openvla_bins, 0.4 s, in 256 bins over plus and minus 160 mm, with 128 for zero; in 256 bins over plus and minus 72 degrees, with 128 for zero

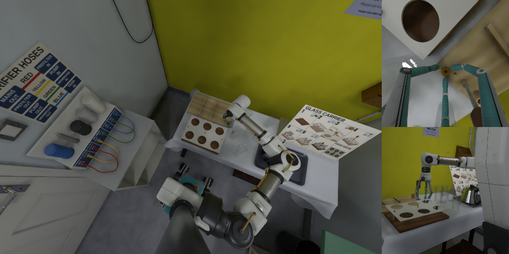R 295 -31 1050, 1 36 93, 13 -92 36, 37, tips 0 -25 200, 21 12 200, -22 12 200. Base. Camera 994, 0 -36 -93

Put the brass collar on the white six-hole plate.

129 130 132 128 128 128 55 128 128 128 128 128 128 128 128 128 128 128 128
